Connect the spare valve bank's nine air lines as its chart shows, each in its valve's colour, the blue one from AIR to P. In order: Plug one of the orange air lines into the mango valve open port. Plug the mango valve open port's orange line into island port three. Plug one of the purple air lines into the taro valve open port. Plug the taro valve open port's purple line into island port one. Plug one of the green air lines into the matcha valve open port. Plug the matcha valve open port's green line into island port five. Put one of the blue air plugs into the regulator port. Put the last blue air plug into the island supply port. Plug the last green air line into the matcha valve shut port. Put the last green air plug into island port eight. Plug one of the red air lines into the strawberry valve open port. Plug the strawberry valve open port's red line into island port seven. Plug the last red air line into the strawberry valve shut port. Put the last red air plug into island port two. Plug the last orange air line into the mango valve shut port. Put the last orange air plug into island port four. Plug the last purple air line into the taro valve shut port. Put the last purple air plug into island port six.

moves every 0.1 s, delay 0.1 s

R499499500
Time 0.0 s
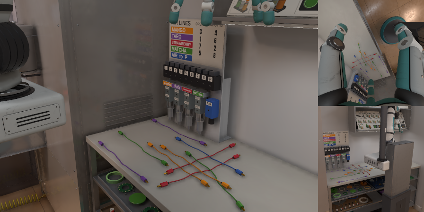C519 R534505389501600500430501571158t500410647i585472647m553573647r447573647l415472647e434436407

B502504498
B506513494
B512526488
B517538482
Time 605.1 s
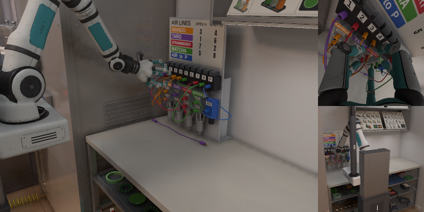C519 R508577579581537545544511411057t500463647i535489647m521529647r479529646l465489647e421477496

R469499476
R470500477
R475499480
R481499485
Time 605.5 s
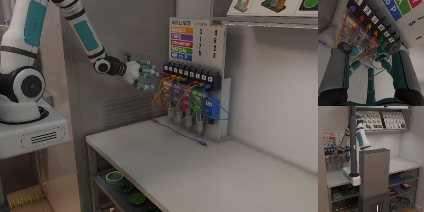C519 R495577569581537545544511411057t500463647i535489647m521529647r479529646l465489647e414472488

R490500491
hold
R500499499
hold
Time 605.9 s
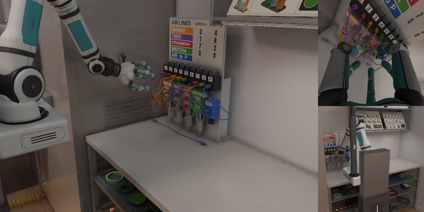C519 R491577566581537545544511411057t500463647i535489647m521529647r479529646l465489647e411471485

R499500498500501500500t500495498i532490504m503505498r496505498l468490504
R498503492500504502500t500498494i578475483m501502494r498502494l422475483
R496507485501508504500t500503490m499498490r501498490
R494512476501514507500t500508488m496494488r504494488
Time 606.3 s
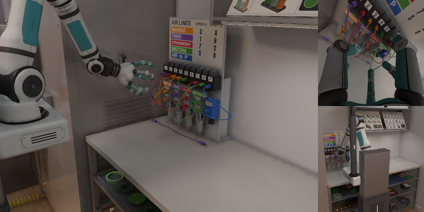C519 R491578564582539541540512409061t500461643i587472646m522531642r477531642l413472646e411471485

R494516469501519510500t500510492m495493492r505493492
R498519467501523512500t500509496m494493496r506492496
R504521466501525513500m494492499r506492499
R513523466502527512500m497496500r503496500
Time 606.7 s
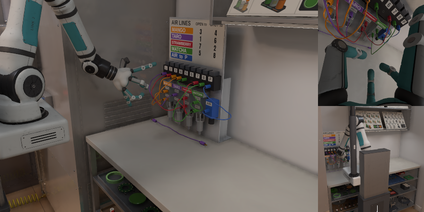C519 R489586551584551517510517402039t500473633i612464630m516522633r484522633l388464630e410471486

R521524466503529512500t500503500m498497500r502497500
R525525468504529512500t500497501m500499500r501500500
R528524469505529511500t500500498i499500500m497496498r503496498l501500501
R528523469506529511500t500502500i500500499m499499500r501499500l500500499
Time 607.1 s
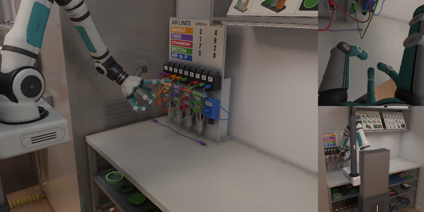C519 R498597536574566486465520409033t500473633i612464630m514519633r486519633l388464630e417474492

R528523470507529510500t500504498i500500499m499499499r501498499
R527523470508528510500t500508496i497501503m497496497r503496497l502501502
R527522470509528510500t500501501i501499499m501501501r499501501l498499498
R527521470510528509500t500500501i501500500m500499500r500500501
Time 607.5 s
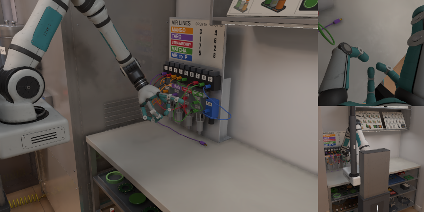C519 R510608523551579467427520435023t500480630i611464631m511515631r489515631l391465633e430480496

R527522470511528508500t500498502i502499498m502502502r498503502
R527522470512527508500i501500499l496499497
R527522471513527507500
R527523477514527507500i503499497
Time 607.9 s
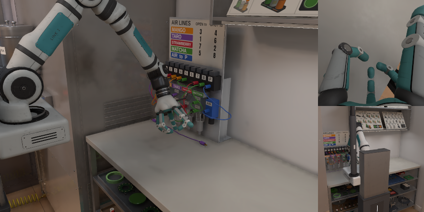C519 R522619510525590465405517475028t500478632i610464632m513517632r487518633l389464630e445488494

R526524486516525507500i504499496m500501500l499500499
R523525506518521506500
R520525526518517505500
R515522537515512503500
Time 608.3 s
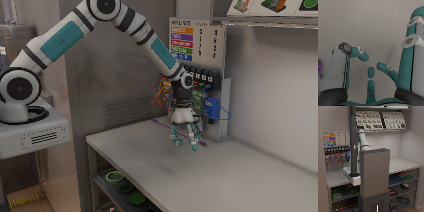C519 R532630509505598483401508513028t500478632i610464632m513518633r487518633l387464629e459498489

R509516539513507502500
R505511533510503501500
R503507524507502500500
R501503513504501500500
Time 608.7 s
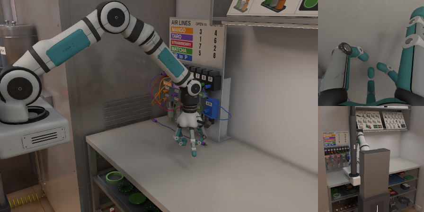C519 R536637525501600499403501524029t500478632i610464632m513518632r487518633l387464629e466507492

R499501504
R499499500
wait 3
Rl503501502
Rl513504510
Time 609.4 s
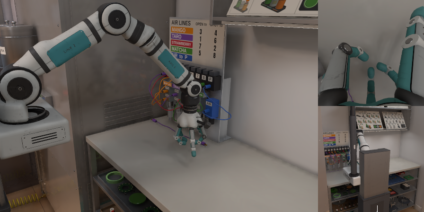C519 R537638527501600501403501525029t500478632i610464632m513518632r487518633l387464629e466509493

Rl513504510
Rl512504508
hold
hold
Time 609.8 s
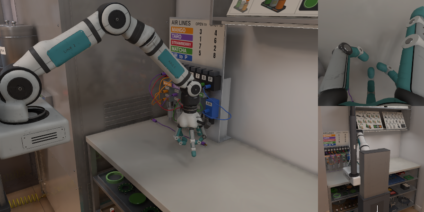C519 R537638527501600501403501525029t500478632i610464632m513518632r487518633l401468639e466509493

hold
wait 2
R507503504
R516507510
R519510512
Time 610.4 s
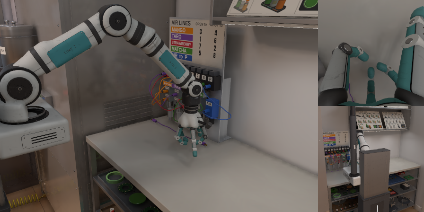C519 R539639529501600501403501525029t500478632i610464632m513518633r487518633l403469640e467510494

R517509511
R510510506
R503511501
R500512499
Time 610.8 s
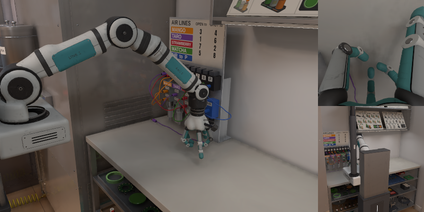C519 R545644533500600501403500525029t500478632i610464632m513518632r487518633l403469640e471519496

R498512498
R491507493
R484502488
R481498486
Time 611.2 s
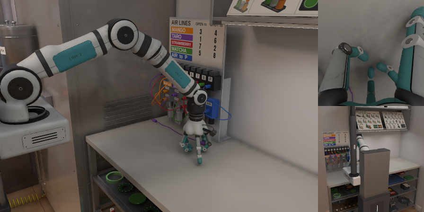C519 R543648531501600501403500525029t500478632i610464632m513518632r487518633l403469640e472521496

R481499486
R481499486
R481499486
R481499486
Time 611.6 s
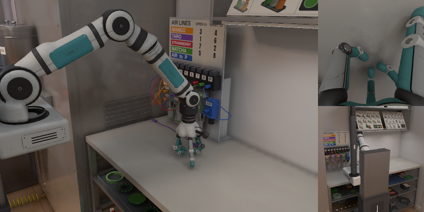C519 R534648525501600501403501525029t500478632i610464632m513518632r487518633l403469640e469514494

R481499486
R481499486
R481499486
R481499486
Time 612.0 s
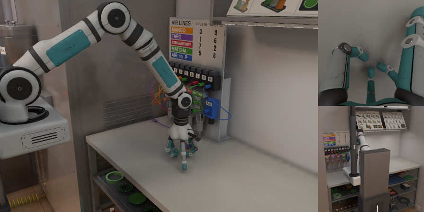C519 R526648519501600501403501525029t500478632i610464632m513518632r487518633l403469640e466508492

R481499486
R481499486
R481499486
R481500486
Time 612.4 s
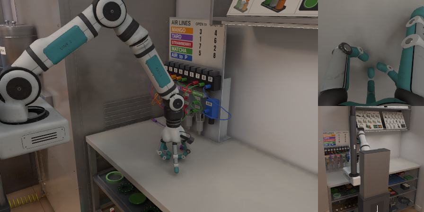C519 R517648513501600501403501525029t500478632i610464632m513518632r487518633l403469640e463502489

R483497487
R490488492
R498478498
R502474501
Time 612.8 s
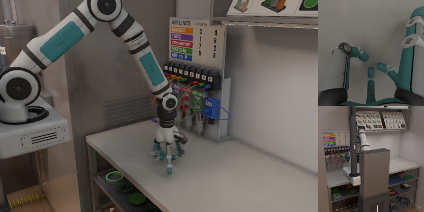C519 R513645509501600501403501525029t500478632i610464632m513518633r487518633l403469640e460498487

R502476501
R501485500
hold
R500499500
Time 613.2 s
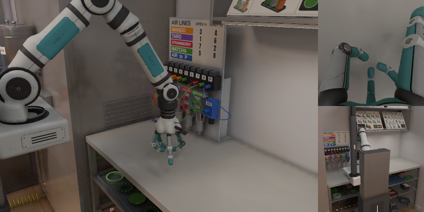C519 R513637510501600501403501525029t500478632i610464632m513518633r487518633l403469640e456493485

hold
R500499501500499500500i502499498l486495491
R504498508500496500500
R510496518500492500500
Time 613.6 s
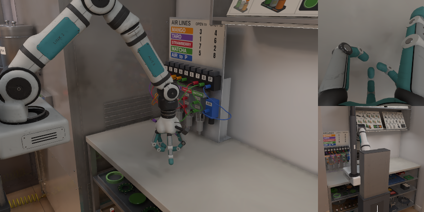C519 R514637511501600501403500523029t500478632i610464632m513518633r487518633l395466636e456493486

R516494531499488500500i504499496l495498495
R521492539499485501500
R520492538500485501500
R517494532500487500500
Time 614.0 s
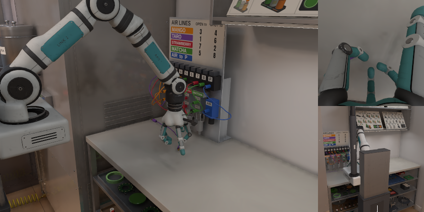C519 R522634525500600500400500504029t500478632i611464631m513518633r487518633l390464632e458498491

R513495525500490500500l497499498
R510495518500493500500
R505497509501496499500
Rl498500498
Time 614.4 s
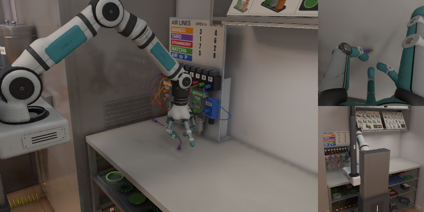C519 R527632536500600500400500490029t500478632i611464631m513518633r487518633l388463630e460503497

R500499499500500500500
hold
hold
hold
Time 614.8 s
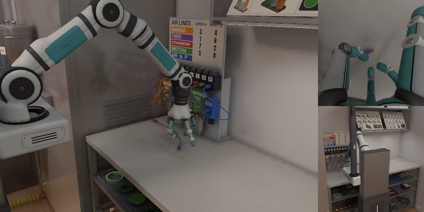C519 R527632536500600499401500490029t500478632i611464631m513518633r487518633l387464629e460503497

R499505502500506500500
R499512505500512500500
R499515506501513500500
R500514506501513500500
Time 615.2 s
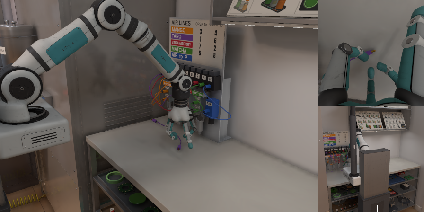C519 R527637538500600500400500504029t500478632i611464631m513518633r487518633l387464629e462506499

R499514506500514500500
R499515506500513500500
R499518503500508499500
R499521500
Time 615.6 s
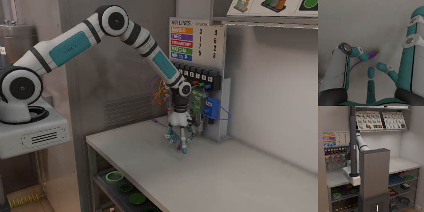C519 R527643540499600500402499520029t500478632i611464631m513518633r487518633l387464629e463510501

R500517499
R500511499
R499505498
R498502498
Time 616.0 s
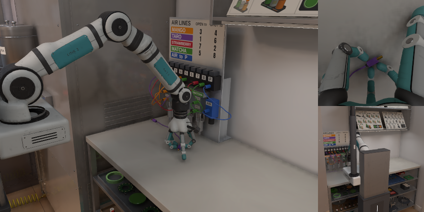C519 R527650540500600500402500522029t500478632i611464631m513518633r487518633l387464629e466515502

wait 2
Rt500503500i502499498m498497500r502497500
Rt500505500m497496500r503496500
Rm497496500r503496500
Rt500504500m497496500r503496500
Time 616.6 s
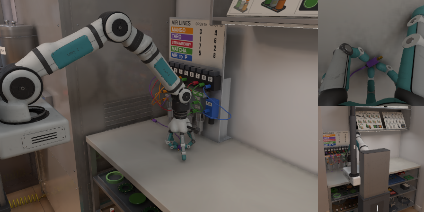C519 R527650540499600500402499522023t500481632i611464631m511516633r488516633l387464629e466515502

Rt500504500m497496500r503496500
Rt500504501m497496500r503496500
Rt500500501m497496500r500499500
Rt500503497i500500499m498497497r502497497l502500502
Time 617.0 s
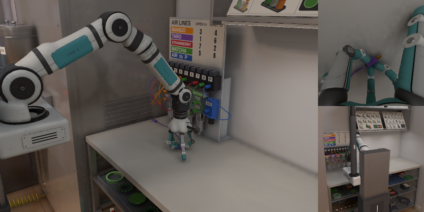C519 R527649541499600500402499522014t500485633i611464631m508512633r491512634l387464629e466515502

R498499498i499500500l503501503
R498495498t500505497i499500501m498497497r503496497l504501504
R498489498l504501503
R499481498t500505498m498496498
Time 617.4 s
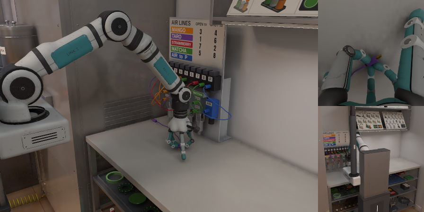C519 R527648540499600500402499522012t500486632i608465634m507511632r492511632l390464632e465515502

R500481499t500505497i500500499m498495497r502495497l502501501
R500490499i499500501m497495496r503495496l502501502
Rt500506496i498501501r504494496l503501502
R500499499t500507495i496501503m497494495l503501503
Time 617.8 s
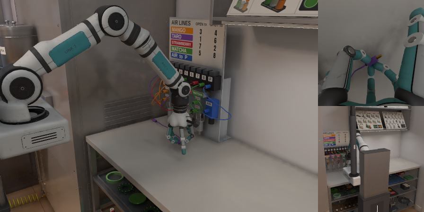C519 R527643540500600500402500521012t500486633i609464633m507511633r492511633l393465634e463511501

hold
Rt500508495i497501503m496493495r504493495l502501502
R497499495
R494499487t500509494m495492494r505492494l501500500
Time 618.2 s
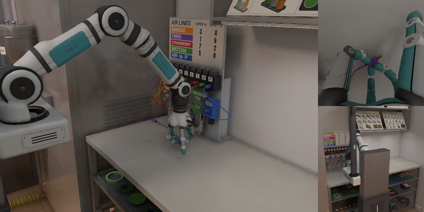C519 R527643540500600500402500521011t500486633i605466636m507511633r492511633l396466637e463510501

R490499477500499501500t500509493i502500499m495492493r505492493
R485499468m495491493r506491493l501500501
R482499463t500510492m495491492r506491492l502501502
R481498461
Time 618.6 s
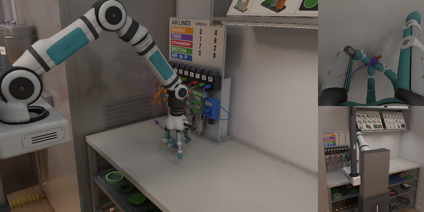C519 R522643529499600500402499520011t500486633i605466636m507511633r493511633l397466637e462506497

R481499462t500511491i501500499m494490491r506490491l501500500
R481499462
R481499462500501501500t500512491i500499500r507490491l501500500
R481499462500502501500t500512490i501499499m493489490r507489490l503501502
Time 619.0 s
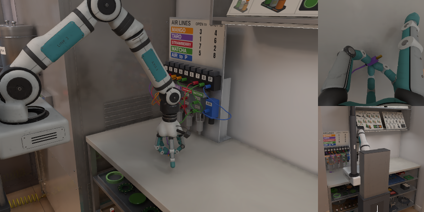C519 R513643511499600500402499521011t500486633i603467638m507511633r492511633l399467638e459497487

R481499462499502500500
R481499462499502500500t500513489r508488489l503501502
R480500462500503500500t500514488i501500499m493488489
R480500462500504500500
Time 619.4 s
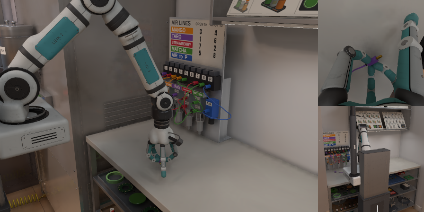C519 R504643494499600500403499525011t500487633i602467639m507511633r493511633l402468641e457491479

R481499464500503500500t500515488i501500499r509487488l502501501
R483499468500503500500t500515487m492487488r509487487
R487499480r509486487l502501501
R493499495499499500500t500516486i503499498m491486487r509486486l502501501
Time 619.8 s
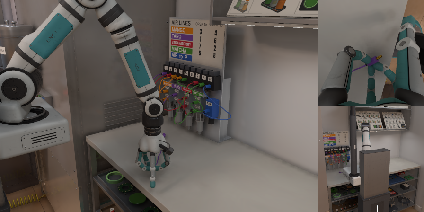C519 R498643482499600501404499529011t500487633i599468641m507511633r493511633l404469641e455489473

R498499503
R499499503
Rt500517485i501500499m491485486r510485485l502500501
hold
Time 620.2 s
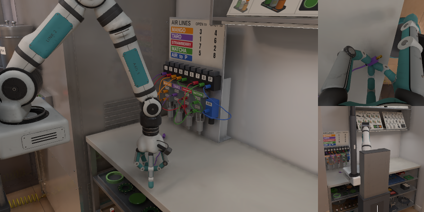C519 R497643482499600500404499527011t500487633i602467639m506511633r493511633l406470642e454488473

Rt500518484m491484485r511484484l503501502
Ri493502504l508503503
Ri492502504l515505506
Ri482506509l519506507
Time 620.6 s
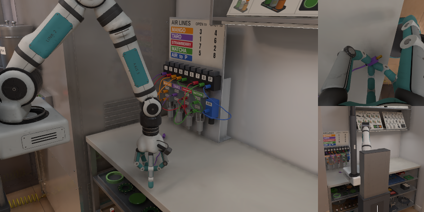C519 R497642482499600500404499527011t500487633i598468641m507511633r493511633l412471645e454488473

R499500500500500499500i481506508l519506505
Ri481506507l519506504
R499499499i481506505l519506503
Ri484505503l519506501
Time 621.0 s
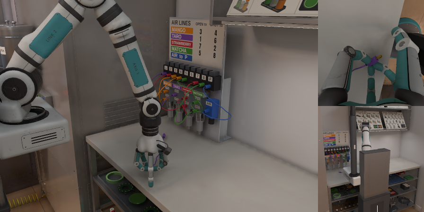C519 R497643482500600500404500528011t500487633i576475650m507511633r493511633l435479652e454488473

Ri487504502l519506500
Ri490503500l519506499
Ri492503500m490484484l517506498
hold
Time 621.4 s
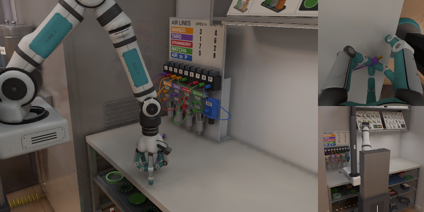C519 R497643482500600500404500527009t500490631i560480652m506512634r493512634l458486652e454488473

hold
hold
Ri501499498r502497496l506502497
Ri495501498r495506499l510503500
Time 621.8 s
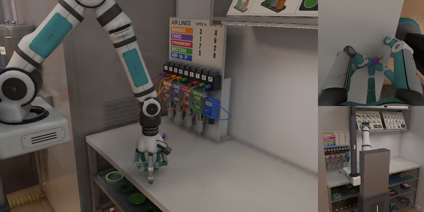C519 R497643482500600500404500527008t500491630i556482652m506512634r493512634l466489650e454488473

Ri494502498r491510506
Rt500513488i493503498r489512508l509503500
Rt500512489i493502498l512504497
Ri493502498m493481484r497504504l513504496
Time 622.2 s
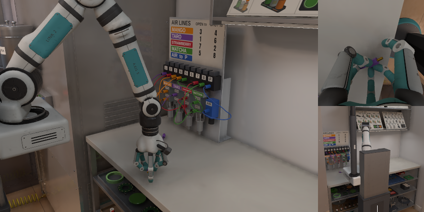C519 R497643482500600500404500527017t500493629i550484649m504514634r483523640l477493650e454488473

Ri494502498r501500501
hold
hold
Rr504493501l504502498
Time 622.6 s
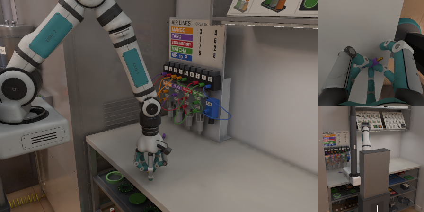C519 R497643482500600500404500527019t500493629i543486647m504514634r483524642l486495647e454488473

Rr504493501l506503498
Rr505493501l508504497
Rr505493501l509504496
Rr505493500l510504495
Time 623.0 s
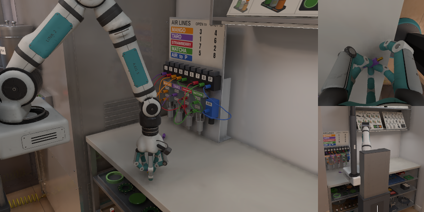C519 R497643482500600500404500527013t500493629i543486647m504514634r487518643l488496648e454488473

Rr504494501l510504494
hold
hold
hold
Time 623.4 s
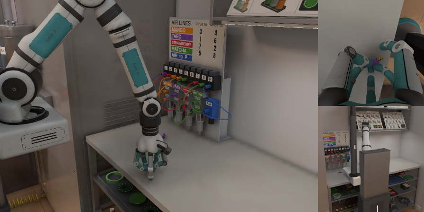C519 R497643482500600500404500527010t500493628i543486647m505514634r490513646l488496647e454488473

Rt500495503m505506499r500500502l500500499
Rt500483513m511508506l500501498
Rt500480514m514509508r500500502
Rt500485512m512510507r501500500
